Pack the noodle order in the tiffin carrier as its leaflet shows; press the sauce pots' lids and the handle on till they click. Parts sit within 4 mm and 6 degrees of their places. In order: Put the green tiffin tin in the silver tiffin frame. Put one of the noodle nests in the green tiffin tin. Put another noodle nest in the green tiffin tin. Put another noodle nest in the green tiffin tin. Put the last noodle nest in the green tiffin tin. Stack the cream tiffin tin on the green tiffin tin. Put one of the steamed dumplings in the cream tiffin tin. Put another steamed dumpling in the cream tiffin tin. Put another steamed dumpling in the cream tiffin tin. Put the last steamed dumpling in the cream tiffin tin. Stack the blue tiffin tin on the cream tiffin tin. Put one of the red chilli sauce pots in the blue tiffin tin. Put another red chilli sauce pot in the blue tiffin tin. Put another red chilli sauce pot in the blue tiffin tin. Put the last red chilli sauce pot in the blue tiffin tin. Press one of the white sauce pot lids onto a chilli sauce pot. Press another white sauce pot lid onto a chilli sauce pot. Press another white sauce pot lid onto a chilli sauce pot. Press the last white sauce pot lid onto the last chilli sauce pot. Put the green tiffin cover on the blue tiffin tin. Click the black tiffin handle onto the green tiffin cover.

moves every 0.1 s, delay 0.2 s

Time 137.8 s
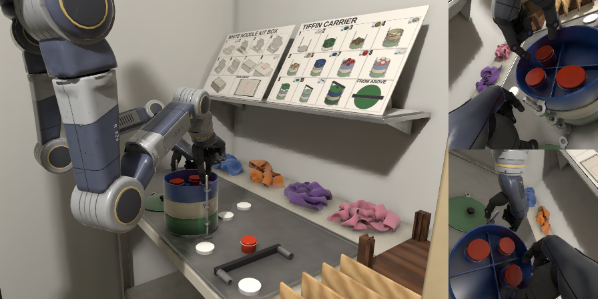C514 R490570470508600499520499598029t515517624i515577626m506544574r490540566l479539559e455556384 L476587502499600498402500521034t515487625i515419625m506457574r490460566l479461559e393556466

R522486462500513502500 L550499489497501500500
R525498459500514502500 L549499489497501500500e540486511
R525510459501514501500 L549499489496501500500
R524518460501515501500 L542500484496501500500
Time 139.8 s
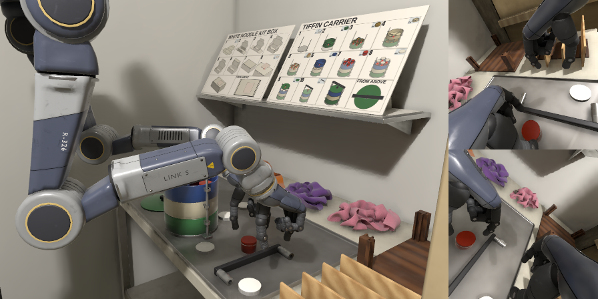C514 R529587409500600500584500555029t515517624i515577626m506544574r490540566l479539559e437555373 L518595439492597475404500529034t515487625i515419625m506457574r490460566l479461559e420549465

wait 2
R498499501 L499499501
hold
R498499501
hold
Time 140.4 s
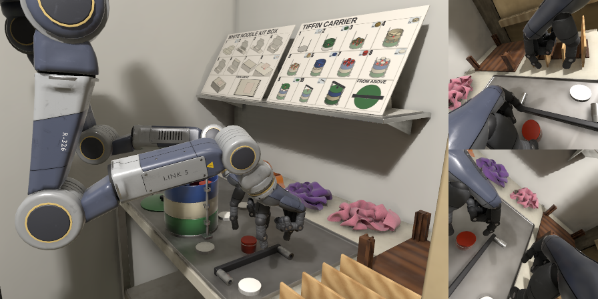C514 R529587409500600500584500555029t515517624i515577626m506544574r490540566l479539559e437555373 L518595440492597475404500529034t515487625i515419625m506457574r490460566l479461559e420549465

hold
L499504500
L498510500
L498516499
L499519499
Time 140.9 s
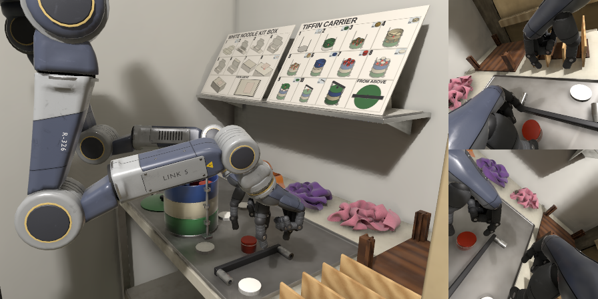C514 R529586409500600500584500555029t515517624i515577626m506544574r490540566l479539559e436555373 L518595440492597475404500529034t515487625i515419625m506457574r490460566l479461559e420549465

L499515500
L499509501
L499504500
L499501500
